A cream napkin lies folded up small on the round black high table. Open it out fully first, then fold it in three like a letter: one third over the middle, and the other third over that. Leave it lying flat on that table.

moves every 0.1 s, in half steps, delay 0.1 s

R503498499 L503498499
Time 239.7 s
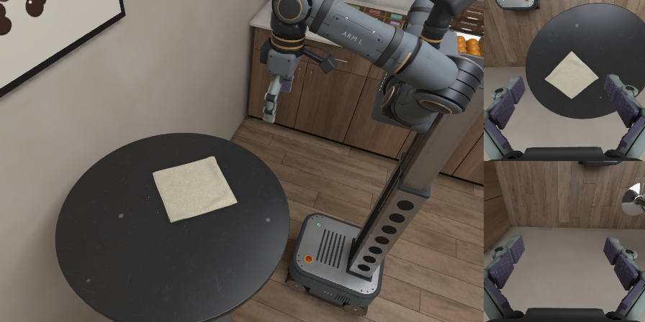C547 R594650596500600500462500407106e673578580 L527618403500600500462500407106e602587385

R503494499 L503494499
R503482499e498484499 L503482499e499482502
R504466500e497466501 L504466500e499466502
R504448500e498450499 L504446500e501448503
R504432500e499438494 L504430500e499434509
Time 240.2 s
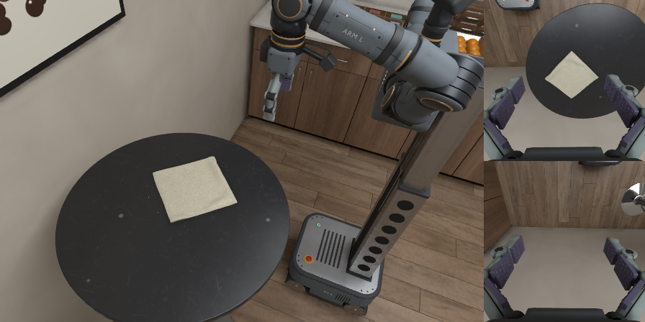C547 R594648596500600500462500407106e673576579 L527616403500600500462500407106e602586385

R504428500e497436493 L504426500e499432509
R503430499e496436495 L503430499e498434506
R502438501e496438500 L503438499e499438502
R502440501e497438501 L503440499e497440501
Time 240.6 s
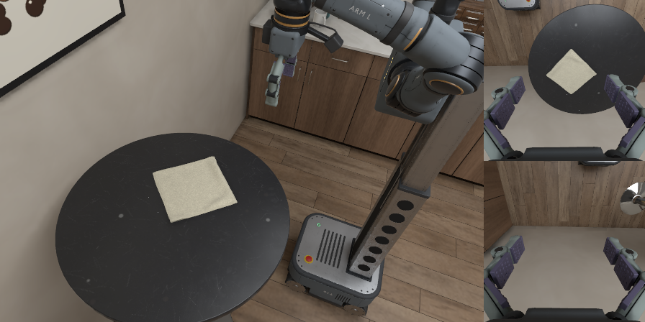C547 R594638596500600500462500407106e673567579 L528606403500600500462500407106e602576386

R502440501e497438501 L502438501e499438502
R503438499e498438499 L503436499e499438502
R504440500e497440501 L504440500e500440500
R504450500e498444506 L504450500e499448494
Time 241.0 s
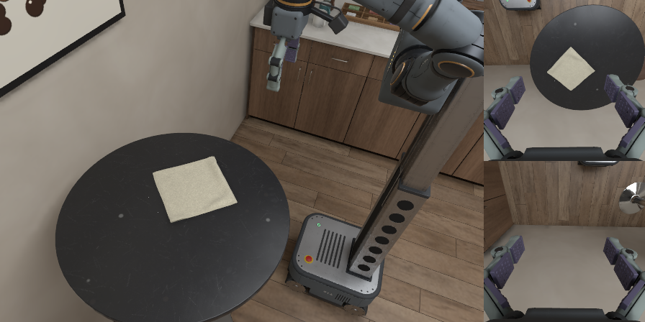C547 R594628596500600500462500407106e673556579 L527595403500600500462500407106e602565386

R504466500e497458508 L504466500e498462492
hold
hold
hold
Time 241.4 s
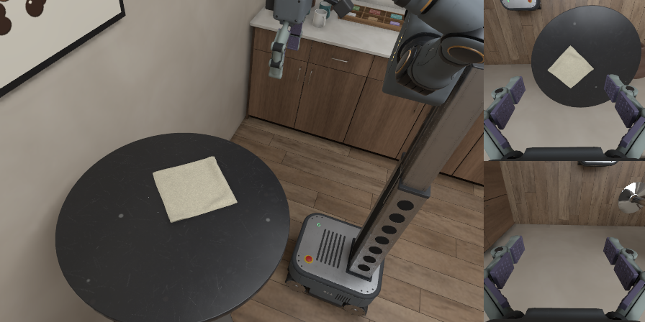C547 R594623596500600500462500407106e673551580 L527591403500600500462500407106e602560384

hold
hold
hold
hold
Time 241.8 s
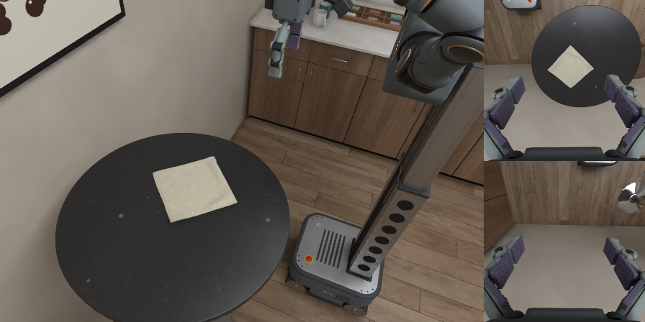C547 R594623596500600500462500407106e673551580 L527590403500600500462500407106e602560384

L502502497500498500500
L497512486500496500500
L490526475500492500500
L483544463500488500500
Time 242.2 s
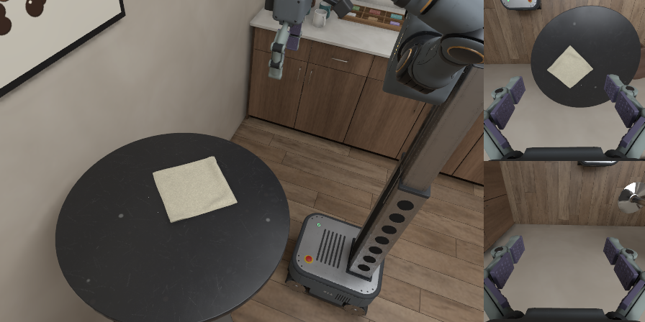C547 R594623596500600500462500407106e673551580 L527591402500600500463500407106e602561384

L476562452500484500500
L472580444498480499500
L464598441497476501500
L458616443497472501500
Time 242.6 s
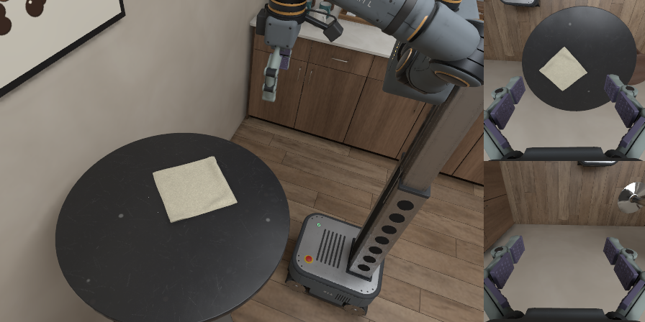C547 R594623596500600500462500407106e673551580 L522603394501600500473500404106e597572377

L454632449497468501500
L450646459497466501500
L449656472496466502500
L447664490496464502500
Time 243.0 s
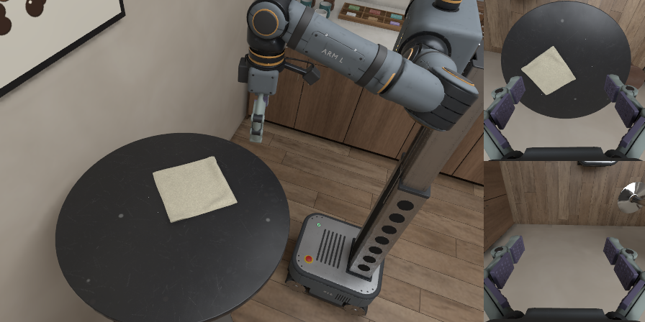C547 R594623596500600500462500407106e673551580 L516620388501600500487500401106e592586372

L449668510495464504500e447666504
L448668529495464504500e450668518
L453662548497466505500e449672536
L455652564498466506500e453662551
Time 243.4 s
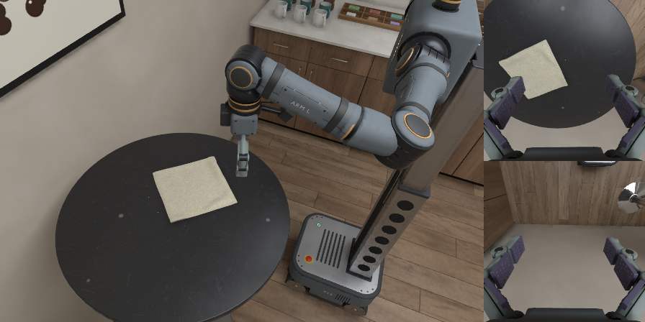C547 R594623596500600500462500407106e673551580 L507646388500600499505499400106e584610371

L460638577498468506500
L465624584497470508500
L472606589497472508500
L477590588499474509500
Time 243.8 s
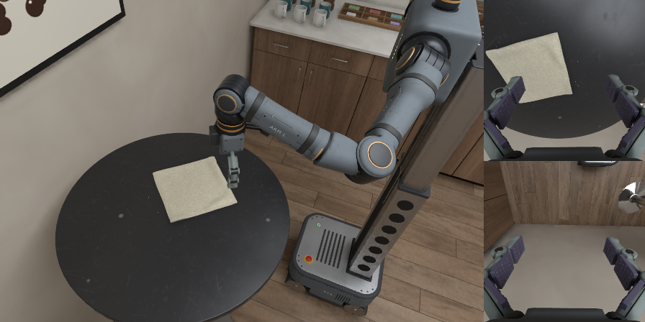C547 R594623596500600500462500407106e673551580 L501667398498600498522498402106e578633378

L483572582500478507500
L487556572501482506500
L491542558501486506500
L495528542501490503500
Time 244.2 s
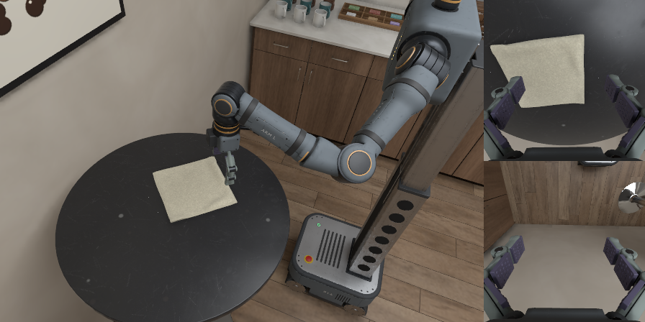C547 R594623596500600500462500407106e673551580 L497678410495600497533499406106e575647389

L498516525501494503500
L501506513
hold
hold
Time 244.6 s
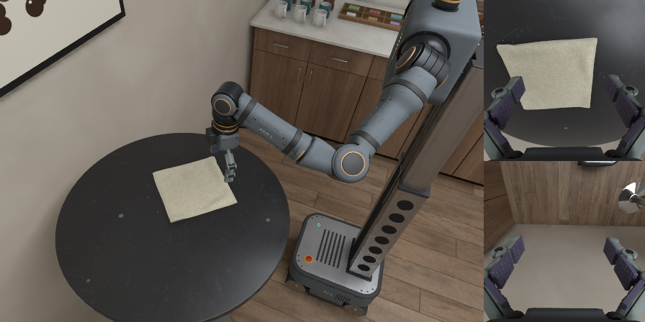C547 R594623596500600500462500407106e673551580 L497681415494600497536500407106e574651393

hold
hold
hold
L504496500
L507496500
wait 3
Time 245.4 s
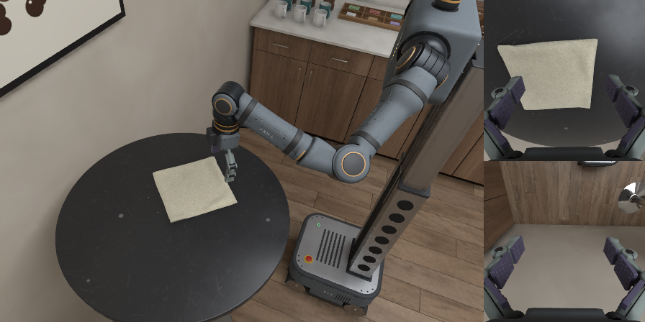C547 R594623596500600500462500407106e673551580 L497681415494600497536500407106e574651393

hold
L498502499500500500490
L478524500501500498500
L456550505503500495480
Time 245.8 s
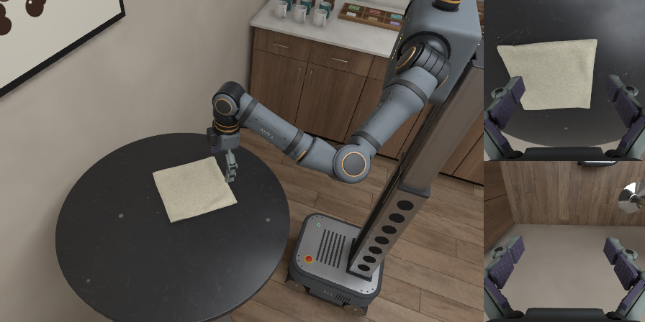C547 R594623596500600500462500407106e673551580 L497681415494600497536500407106e574651393

L438572508503500492500
L430584510504500491480
L434584510
L446578510502502494500
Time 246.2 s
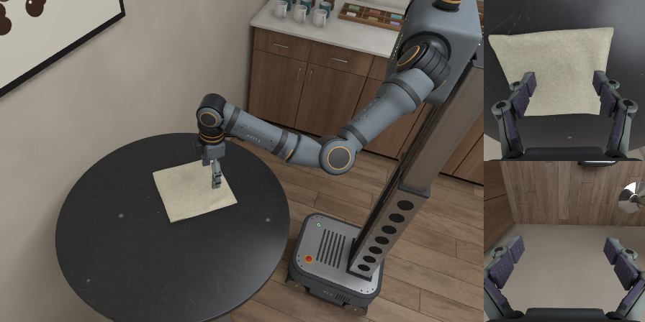C547 R594623596500600500462500407106e673551580 L488691415498600500537500407080e568655403

L467562507
L485548505
L497528501
hold
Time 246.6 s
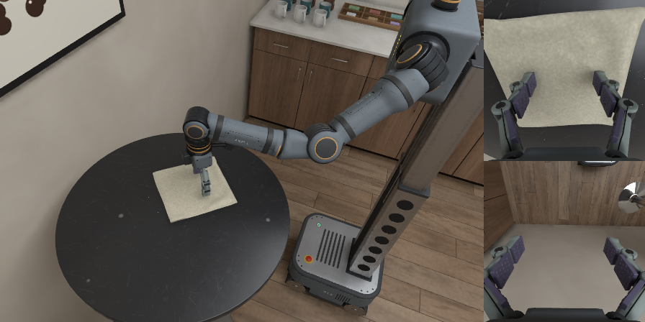C547 R594623596500600500462500407106e673551580 L482702416501600500536500407080e563654413

hold
hold
hold
hold
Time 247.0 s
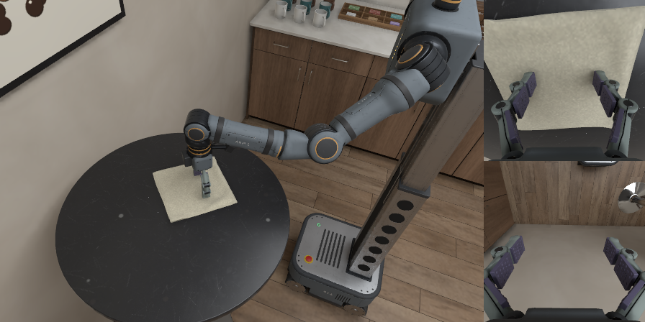C547 R594623596500600500462500407106e673551580 L482703416500600500536500407080e563654413

L503502499
L503506499
hold
hold
